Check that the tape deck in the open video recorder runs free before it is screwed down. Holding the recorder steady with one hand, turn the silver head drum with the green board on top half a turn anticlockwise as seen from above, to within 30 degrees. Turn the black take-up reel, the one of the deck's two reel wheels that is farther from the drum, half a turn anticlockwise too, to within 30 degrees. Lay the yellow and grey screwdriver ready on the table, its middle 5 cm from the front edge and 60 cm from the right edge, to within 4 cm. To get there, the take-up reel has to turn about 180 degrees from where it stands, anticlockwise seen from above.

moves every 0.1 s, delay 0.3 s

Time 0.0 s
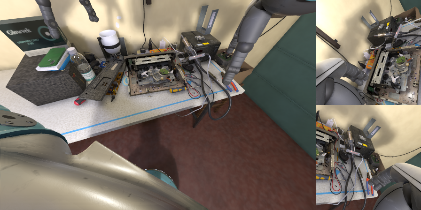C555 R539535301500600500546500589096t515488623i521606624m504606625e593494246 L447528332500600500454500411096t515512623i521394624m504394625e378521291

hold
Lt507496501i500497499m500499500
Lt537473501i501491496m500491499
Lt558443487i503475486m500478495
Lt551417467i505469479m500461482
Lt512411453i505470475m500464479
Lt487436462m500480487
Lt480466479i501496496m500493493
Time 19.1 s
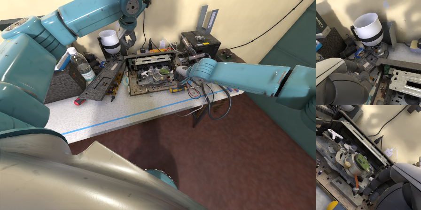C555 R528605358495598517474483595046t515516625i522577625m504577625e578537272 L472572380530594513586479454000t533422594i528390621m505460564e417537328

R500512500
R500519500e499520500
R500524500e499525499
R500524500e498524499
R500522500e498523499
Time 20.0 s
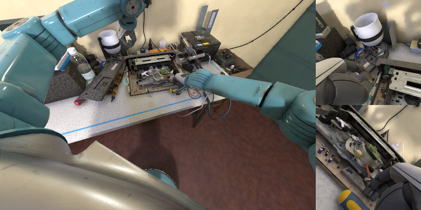C555 R528617358495598517473483595046t515516625i522577625m504577625e577548272 L472572380530594513586479454000t533422594i528390621m505460564e417537328

Rt500506500i500495500m500495500
hold
Ri500495500m500495500
Rt500505500i500494500m500495500
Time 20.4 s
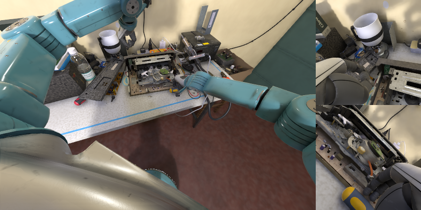C555 R528618358495598517473483595046t515516625i522577625m504577625e577550271 L472572380530594513586479454000t533422594i528390621m505460564e417537328

Rt500505500m500495500
Rt500505500i500494500m500495500
Rt500505500i500493500m500495500
Rt500506500i500493500m500495500
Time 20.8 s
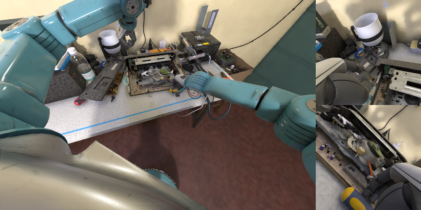C555 R528618358495598517473482595034t515523625i522572626m504572625e577551271 L472572380530594513586479454000t533422594i528390621m505460564e418537328

Rt500506499i499492499m500495500
Rt500500499i499495499m500495500
Rt500505498i499492498m500499499
Rt501513496i500488496m500497498
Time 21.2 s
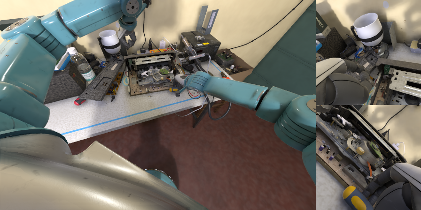C555 R528618358495598518474482595025t516528625i522569627m504567625e577551271 L472572380530594513586479454000t533422594i528390621m505460564e417537328

Rt501521494i500484496m500496498
Rt502521494i499484495m500494498
hold
Ri499483495m501493497
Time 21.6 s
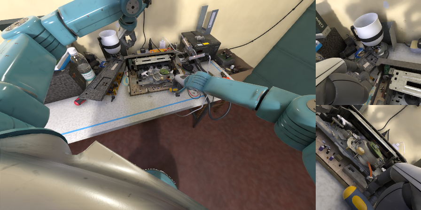C555 R528618358495598518474482595023t515529624i521567626m504566625e577551271 L472572380530594513586479454000t533422594i528390621m505460564e417537328

hold
hold
hold
hold
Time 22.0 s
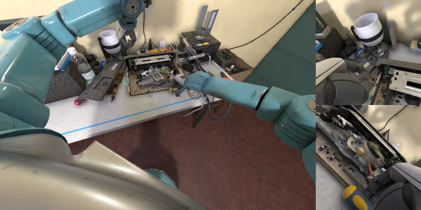C555 R528618358495598518474482595021t515530624i521567626m504566625e577551271 L472572380530594513586479454000t533422594i528390621m505460564e418537328

R500497498
R499491498
R496483497
R492479494
R492480493
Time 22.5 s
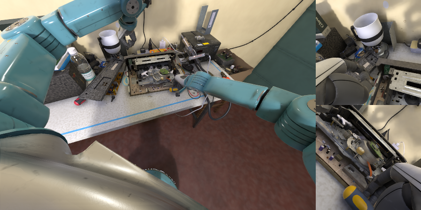C555 R528618358495598517474482595021t515530624i522567626m504566625e577550271 L472572380530594513586479454000t533422594i528390621m505460564e417537328

R493485494
R496492497
hold
hold
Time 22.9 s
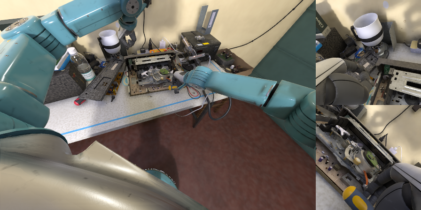C555 R525610356495598517474482595021t515530624i522567626m504566625e579545271 L472571380530594513586479454000t533422594i528390621m505460564e417537328

R492500495
R482500489500499500500
R471500481500498500500
R464500476500497500500e493509502
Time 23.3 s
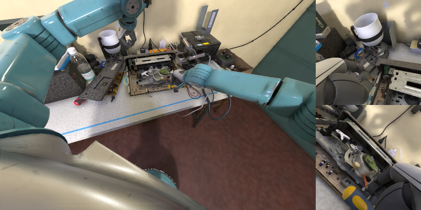C555 R524608355495598517474483595021t515530624i522567626m504566625e579544271 L472572380530594513586479454000t533422594i528390621m505460564e417537328

R458500472500497500500e491521501
R456500471500497500500e488531499
R456500471500497500500e483536498
R456499472500497500500e479530499
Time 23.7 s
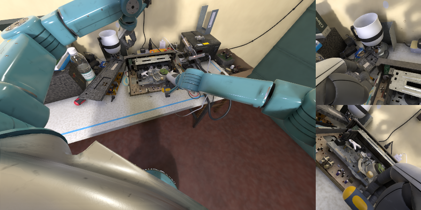C555 R513608348495598517471482594021t515530624i522567626m504566625e578546272 L472572380530594513586479454000t533422594i528390621m505460564e417537328

R456500471e476518502
R456500471500498500500e474508504
R457501472500497500500e472505503
R459503473500497500500e471512500
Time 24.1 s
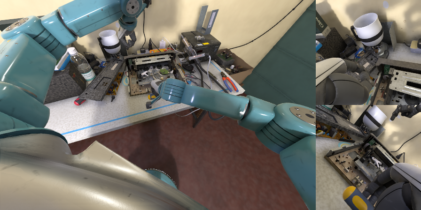C555 R495608336494598516467483593021t515530624i522567626m504566625e571559271 L472572380530594513586479454000t533422594i528390621m505460564e417537328

R470512480500498500500e477521495
R483521489e485523493
R494524496500499500500e492522491
R498521499e496521490
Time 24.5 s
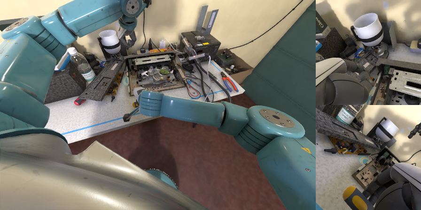C555 R477609324494598516464482592021t515530624i522567626m504566625e559563272 L472572380530594513586479454000t533422594i528390621m505460564e418537328

R500512499e498514493
R501504500
Rt504519494i499485496
hold
